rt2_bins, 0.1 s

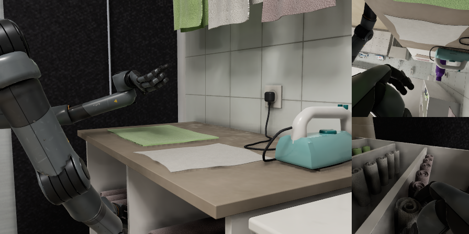R 488 112 566, 85 -1 -53, 1 100 0, 30, tips 17 24 123, 26 71 125, 6 70 125, -14 65 121. L 584 73 1101, 57 -68 46, 48 73 49, 60, tips 17 -8 124, 27 -85 125, 6 -86 125, -16 -85 121. Camera 63 -979 1072, 47 88 -10, 88 -47 -1

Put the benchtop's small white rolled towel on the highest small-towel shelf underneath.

0 128 128 128 128 128 128 176 128 125 128 128 130 128 128 130 128 128 128 128 128 128 128 128 128 128 94 128 128 128 128 128 128 128 128 128 128 128 128
